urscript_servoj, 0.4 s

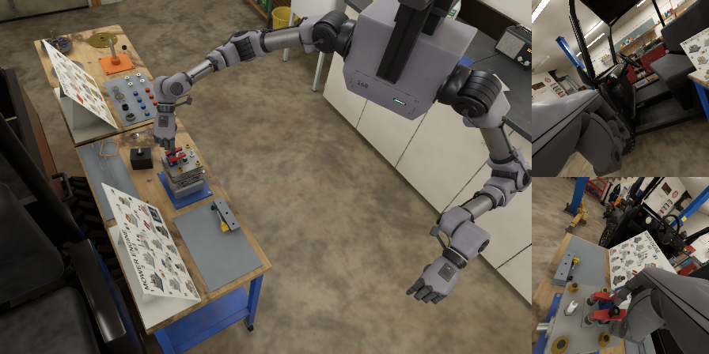R joints -2 61 78 92 -59 -57, 420 -584 219, 0 -1 -100, 81 59 -1, 12, tips 15 27 124, 22 66 126, 5 43 74, -11 40 66, -27 38 59. L joints -25 42 124 23 -36 24, 435 359 280, 32 -14 -94, -94 9 -34, 0, tips 21 -44 80, 20 -47 125, 5 -44 74, -11 -40 66, -27 -37 60. Torso joints 676. Base. Camera 1036 167 1256, -55 -30 -78, -57 81 9
servoj([-0.0372, 1.0623, 1.3680, 1.6041, -1.0266, -0.9972]) # right
rq_move(222) # right
set_thumb([0.015, 0.027, 0.124]) # right
set_index([0.022, 0.066, 0.126]) # right
set_middle([0.005, 0.043, 0.074]) # right
set_ring([-0.011, 0.040, 0.066]) # right
set_little([-0.027, 0.038, 0.059]) # right
servoj([-0.4297, 0.7287, 2.1607, 0.3978, -0.6285, 0.4249]) # left
rq_move(255) # left
set_thumb([0.021, -0.044, 0.080]) # left
set_index([0.020, -0.047, 0.125]) # left
set_middle([0.005, -0.044, 0.074]) # left
set_ring([-0.011, -0.040, 0.066]) # left
set_little([-0.027, -0.037, 0.060]) # left
set_torso([0.676])
set_base([0.000, 0.000, 0.0000])

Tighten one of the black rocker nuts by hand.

servoj([0.0026, 1.0461, 1.3328, 1.6106, -1.0855, -1.0583]) # right
rq_move(244) # right
set_thumb([0.014, 0.032, 0.124]) # right
set_index([0.021, 0.060, 0.125]) # right
servoj([-0.4296, 0.7295, 2.1605, 0.3995, -0.6279, 0.4247]) # left
set_thumb([0.021, -0.045, 0.081]) # left
set_index([0.021, -0.047, 0.125]) # left
